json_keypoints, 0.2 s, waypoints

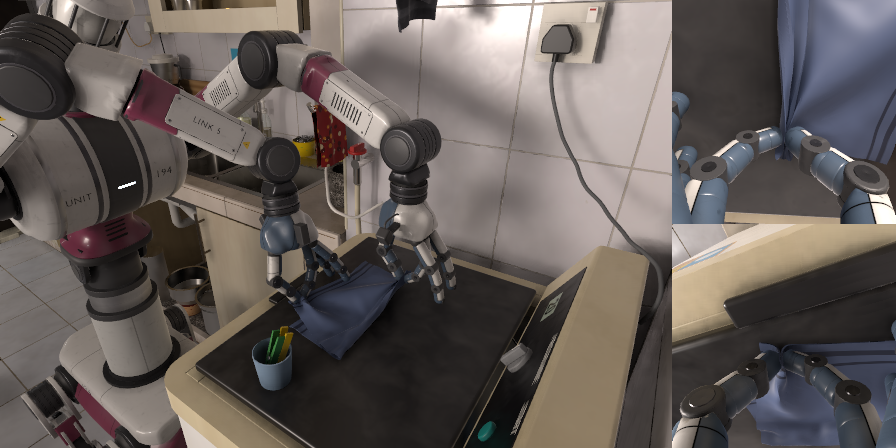R 561 83 19, 20 -6 -98, 25 97 -1, 0, tips 0 -11 145, 23 85 142, 0 6 147, -23 87 140. L 696 212 35, 0 0 -100, -100 0 0, 0, tips 0 10 144, 23 -77 145, 0 -8 146, -23 -78 145. Camera 988 -352 459, -55 70 -46, 80 60 -3
{"right": {"points": [537.2, 89.7, 136.5, 558.9, 73.1, 19.2, 563.9, 92.5, 19.1], "thumb": [0.0, -10.7, 145.5], "index": [23.0, 84.8, 141.9], "middle": [0.0, 5.5, 146.9], "ring": [-23.0, 87.1, 140.4]}, "left": {"points": [695.6, 212.5, 154.9, 685.8, 212.3, 34.9, 705.8, 212.3, 34.9], "thumb": [0.0, 9.6, 144.2], "index": [23.0, -77.2, 145.2], "middle": [0.0, -7.7, 145.6], "ring": [-23.0, -77.7, 144.9]}}

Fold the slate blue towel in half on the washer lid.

{"right": {"points": [542.5, 90.2, 148.8, 563.8, 73.7, 31.4, 569.0, 93.1, 31.4], "thumb": [0.0, 16.9, 129.0], "index": [23.0, 77.7, 145.2], "middle": [0.0, -34.5, 117.9], "ring": [-23.0, 78.9, 145.0]}, "left": {"points": [697.2, 211.9, 154.3, 686.2, 212.5, 34.4, 706.2, 212.5, 34.2], "thumb": [0.0, -20.1, 124.5], "index": [23.0, -78.7, 144.8], "middle": [0.0, 34.7, 112.1], "ring": [-23.0, -78.2, 144.9]}}
